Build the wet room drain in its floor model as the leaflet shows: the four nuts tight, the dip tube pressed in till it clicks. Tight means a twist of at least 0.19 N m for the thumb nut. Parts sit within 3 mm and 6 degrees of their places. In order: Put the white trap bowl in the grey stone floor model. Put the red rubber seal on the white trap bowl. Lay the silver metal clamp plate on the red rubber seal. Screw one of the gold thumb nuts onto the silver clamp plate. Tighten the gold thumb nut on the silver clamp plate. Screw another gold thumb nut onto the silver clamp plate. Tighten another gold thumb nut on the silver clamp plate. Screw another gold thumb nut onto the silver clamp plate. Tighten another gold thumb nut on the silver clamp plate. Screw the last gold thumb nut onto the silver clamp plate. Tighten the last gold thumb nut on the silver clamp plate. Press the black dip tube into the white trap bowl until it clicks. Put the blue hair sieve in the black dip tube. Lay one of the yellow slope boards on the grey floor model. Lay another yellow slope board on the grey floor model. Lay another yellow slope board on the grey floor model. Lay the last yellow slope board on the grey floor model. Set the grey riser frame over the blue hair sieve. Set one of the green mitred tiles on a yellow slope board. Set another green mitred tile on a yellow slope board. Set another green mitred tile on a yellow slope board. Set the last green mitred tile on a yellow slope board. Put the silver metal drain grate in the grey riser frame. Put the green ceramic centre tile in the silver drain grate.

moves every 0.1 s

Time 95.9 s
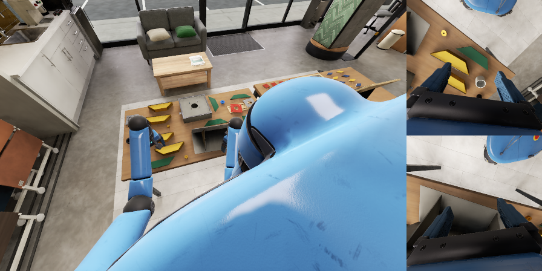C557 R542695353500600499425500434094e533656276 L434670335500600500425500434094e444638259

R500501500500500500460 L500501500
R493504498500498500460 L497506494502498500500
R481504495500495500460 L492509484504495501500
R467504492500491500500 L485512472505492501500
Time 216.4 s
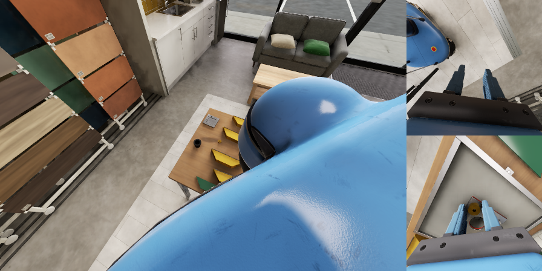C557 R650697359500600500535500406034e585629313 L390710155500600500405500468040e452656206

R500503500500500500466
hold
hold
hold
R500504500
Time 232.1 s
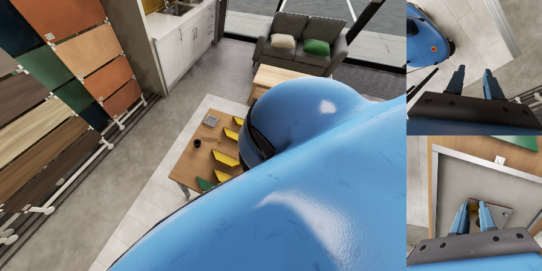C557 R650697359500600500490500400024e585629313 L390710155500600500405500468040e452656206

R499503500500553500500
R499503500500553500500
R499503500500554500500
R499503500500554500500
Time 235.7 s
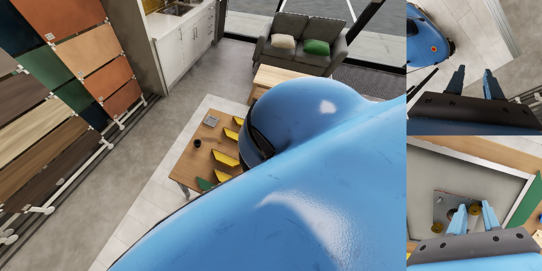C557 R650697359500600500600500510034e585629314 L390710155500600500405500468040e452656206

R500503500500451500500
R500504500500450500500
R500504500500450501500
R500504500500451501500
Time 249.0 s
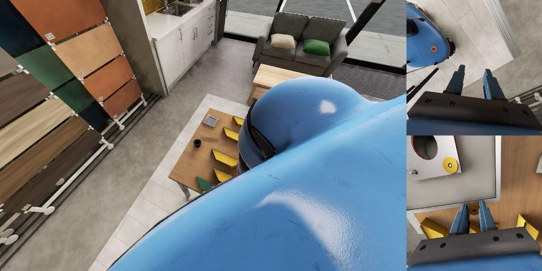C557 R607693353499600500464500407024e553651297 L390710155500600500405500468040e452656206

R560496485500482498500
R558497485500482498500
R554497485499483499500
R544499488499486499500
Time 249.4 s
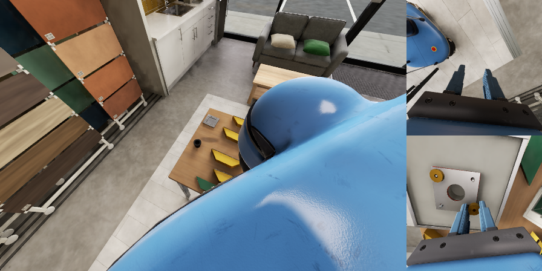C557 R633690346500600500490500401024e568645301 L390710155500600500405500468040e452656206

R533502492500490499500
R519508495500494500500
R508513498500497500500
R502511500
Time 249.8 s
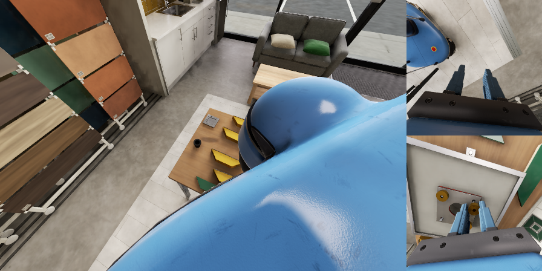C557 R642692343500600500501500400024e574641302 L390710155500600500405500468040e452656206

R501506500
hold
hold
R500508500
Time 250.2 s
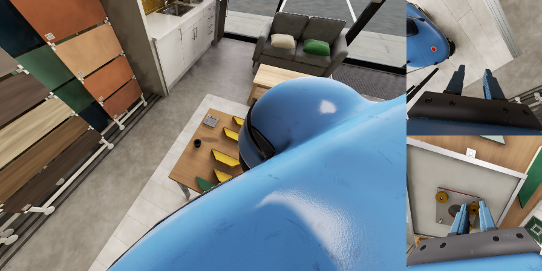C557 R643693343500600500501500400024e575641302 L390710155500600500405500468040e452656206

R500512500500500499500
R500513500
R500512500
hold
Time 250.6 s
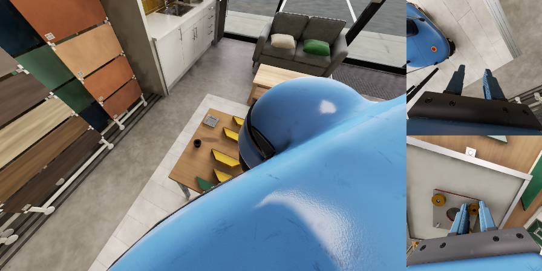C557 R643696343501600500501500400024e574642302 L390710155500600500405500468040e452656206

hold
hold
R500506500500522500500
R500506500501544500500
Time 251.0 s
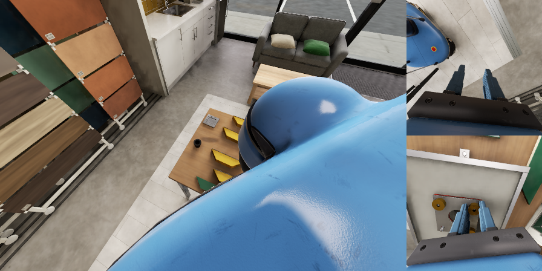C557 R643696343501600500478500402024e574642302 L391710155500600500405500468040e452656206

R500505500501550500500
R500505500500551500500
R500505500500552500500
R500505500500552500500
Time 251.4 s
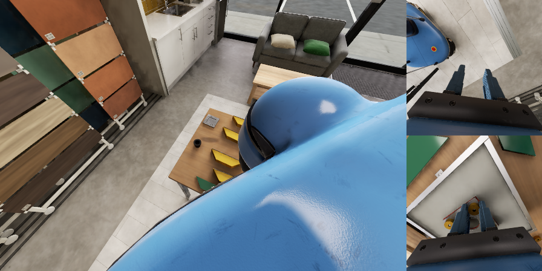C557 R643696343501600500421500439024e574642302 L390710155500600500405500468040e452656206

R500505500500551500500
R500505500501551500500
R500505500501551500500
R500505500500551500500
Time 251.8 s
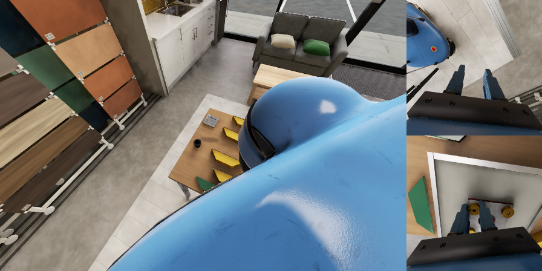C557 R642696343500600500402500522024e574642302 L390710155500600500405500468040e452656206

R500505500500551500500
R500505500501551500500
R500505500501551500500
R500505500500551500500
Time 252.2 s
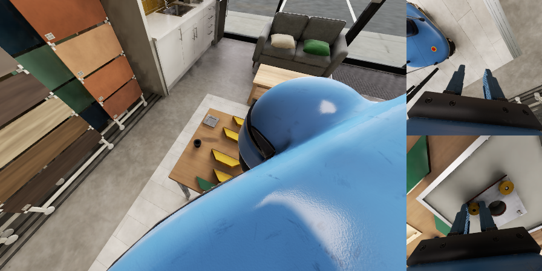C557 R643696343501600500446500584024e574642302 L390710155500600500405500468040e452656206

R500505500500551501500
R500505500501551501500
R500505500501551500500
R500505500500551500500
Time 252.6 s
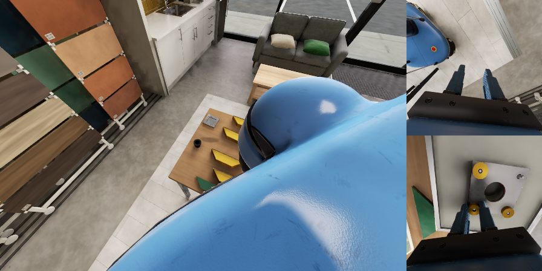C557 R643696343500600500522500598024e574642302 L390710155500600500405500468040e452656206

R500505500500551500500
R500505500501551500500
R500505500501551500500
R500505500500551500500
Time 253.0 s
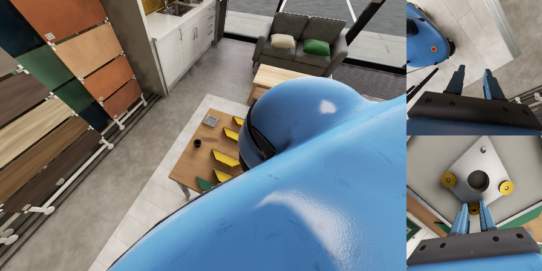C557 R643696343500600501579499562024e574642302 L390710155500600500405500468040e452656206

R500505500500550500500
R500505500500551500500
R500505500500551500500
R500505500500551500500
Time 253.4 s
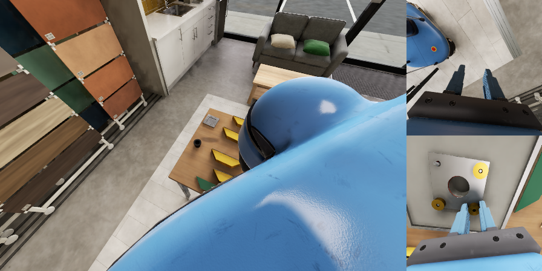C557 R643696343501600500598499479024e574642302 L390710155500600500405500468040e452656206

R500505500501551500500
R500505500501547500515
R500505500500529500510
hold
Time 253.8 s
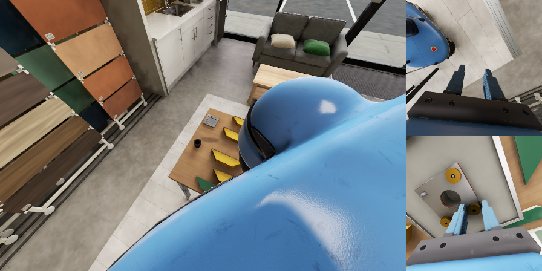C557 R642697343501600500572500431039e574642302 L390710155500600500405500468040e452656206

hold
R500503501500500500500
hold
R500503500500496500500
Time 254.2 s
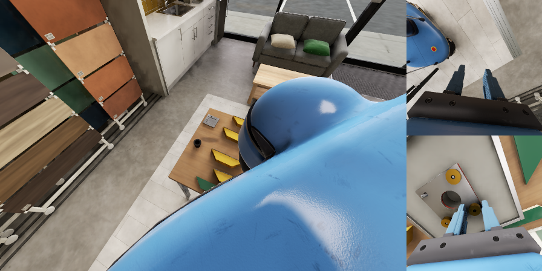C557 R642697343501600500573500431034e574642302 L390710155500600500405500468040e452656206

R500503500500477500500
R501504500500457500500
R500504500500448500500
R500504500500447500500
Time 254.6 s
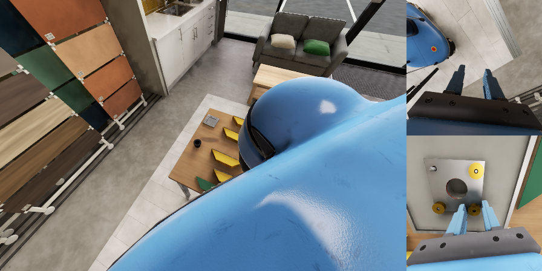C557 R643697343501600500598499479034e574642302 L390710155500600500405500468040e452656206

R500504500500447500500
R500504499500447500500
R500503499500447500500
R500504500500447500500
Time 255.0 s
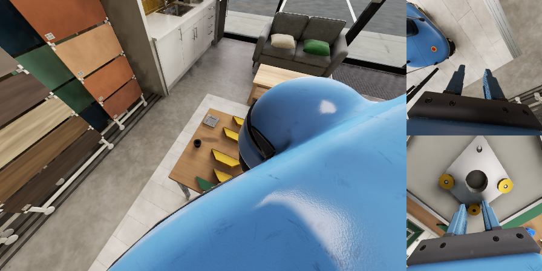C557 R643696343500600501576499565034e574642302 L390710155500600500405500468040e452656206

R500504500500447500500
R500504500500446500500
R500504500499446500500
R500504500499447500500
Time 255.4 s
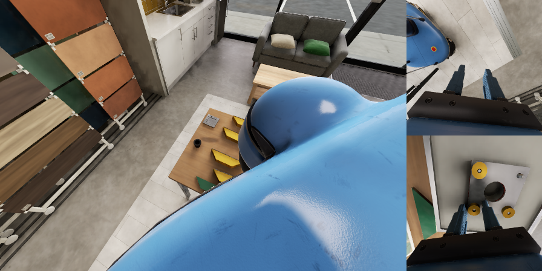C557 R642697343500600500504500600034e574642302 L390710155500600500405500468040e452656206

R500503500500447500500
R500504500500447500500
R500504500500447500500
R500504500500446500500
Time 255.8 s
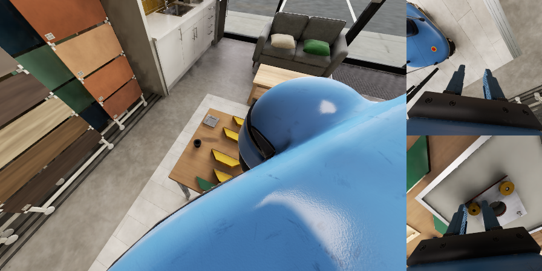C557 R642697343500600500429500571034e574642302 L390710155500600500405500468040e452656206

R500503500500447500500
R500504500500447500500
R500504500500447500500
R500504500500447500500
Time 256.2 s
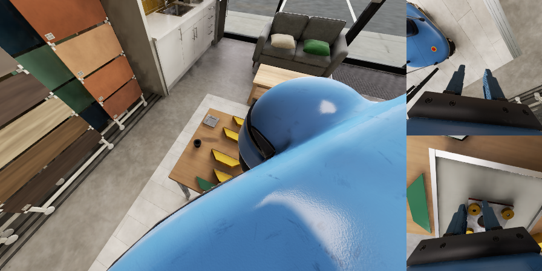C557 R642697343500600500400500497034e574642302 L390710155500600500405500468040e452656206

R500503500500446499500
R500503500500446499500
R499504500499447500500
R500504500499447500500
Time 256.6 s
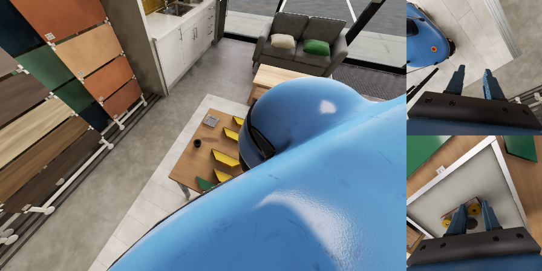C557 R642697343500600500427500431034e574642302 L390710155500600500405500468040e452656206

R500504500500447500500
R500504500500447500500
R500504500500446500500
R500503500500450500500
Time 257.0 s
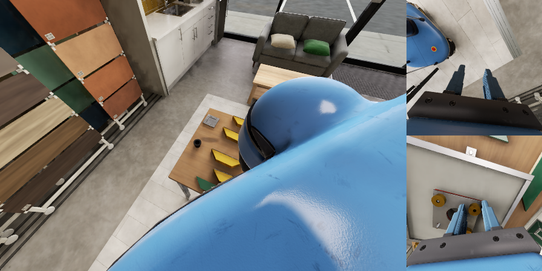C557 R642697343501600500510500401034e574642302 L390710155500600500405500468040e452656206

R500503499500470500500
R500504499500490500500
hold
R500504500500500500466
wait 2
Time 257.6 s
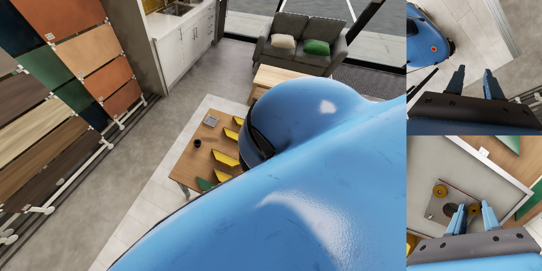C557 R643697343501600500528500404034e574642302 L390710155500600500405500468040e452656206

hold
hold
hold
hold
hold
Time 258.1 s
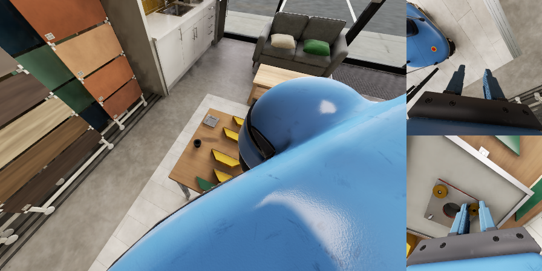C557 R643697343501600500528500404023e574642302 L390710155500600500405500468040e452656206

R500504500500523500500
R500504500500546500500
R500504500500553500500
R500504500500553500500
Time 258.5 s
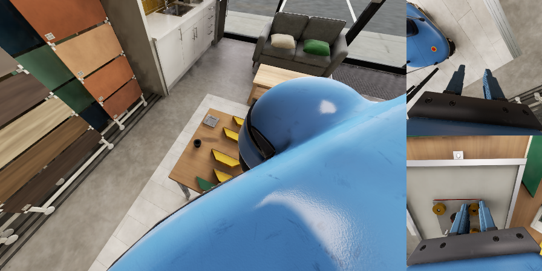C557 R643697343500600500464500407023e574642302 L390710155500600500405500468040e452656206

R500504500500553500500
R500504500500554500500
R500504500500554500500
R500504500500553500500
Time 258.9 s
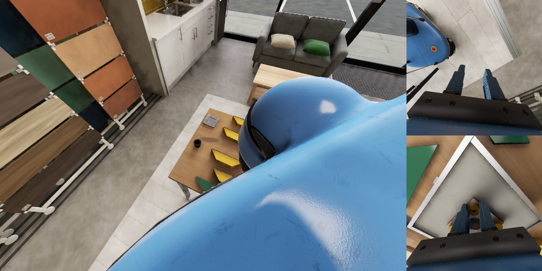C557 R642697343500600499407500463023e574642302 L390710155500600500405500468040e452656206

R500504500500553500500
R500504500500554500500
R500503500500553500500
R500503500500553499500
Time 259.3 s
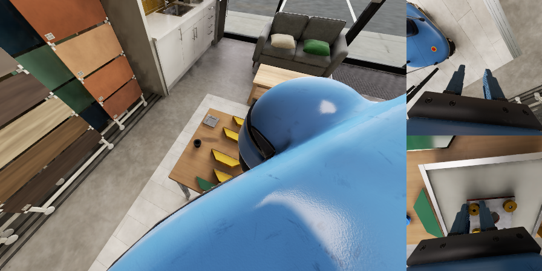C557 R642697343500600500406500534023e574642302 L390710155500600500405500468040e452656206

R500504500500554499500
R500504500501554500500
R500504500501553500500
R500503500500553500500
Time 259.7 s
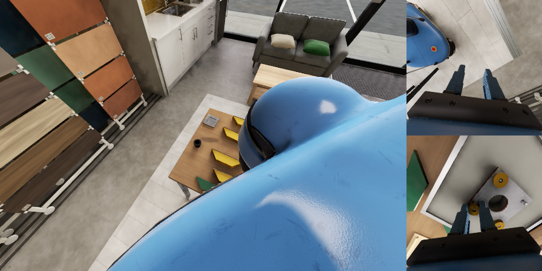C557 R642697343500600500470500595023e574642302 L390710155500600500405500468040e452656206

R500503500500553500500
R500503500500553500500
R500503500501554500500
R500503500501554500500
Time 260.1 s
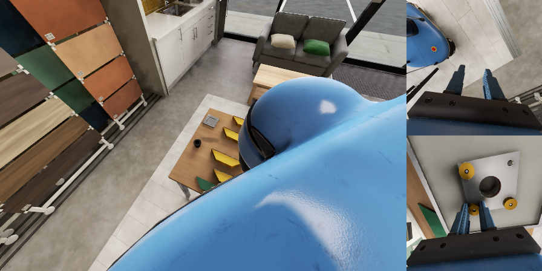C557 R642697343500600500550499587023e574642301 L390710155500600500405500468040e452656206

R500503500500553500500
R500503501500553500500
R500503501500553500500
R500504500501554500500
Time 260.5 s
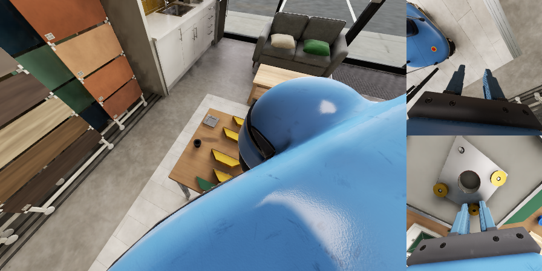C557 R642697343500600500594500533023e574642302 L390710155500600500405500468040e452656206

R500504500501554500500
R500504500500553500500
R500504500500553500500
R500504500500550500515
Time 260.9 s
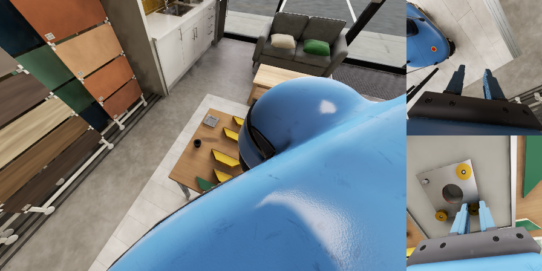C557 R643697343501600500583500445023e574642302 L390710155500600500405500468040e452656206

R500504500500531500510
R500503500500510500500
hold
R500504500500500500500
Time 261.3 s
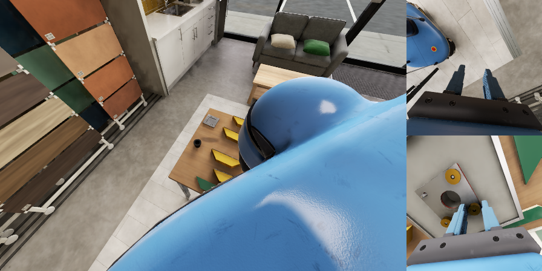C557 R643697343501600500572499431033e574642302 L390710155500600500405500468040e452656206

hold
R500504500500496500500
R500504500500477500500
R500504500500457500500
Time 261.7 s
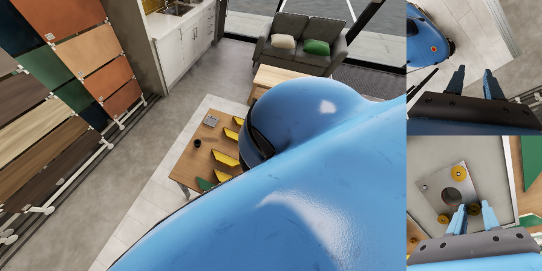C557 R643697343501600500582499443033e574642302 L390710155500600500405500468040e452656206

R500504500500449500500
R500503500500447500500
R500503500500446500500
R500504500500446500500
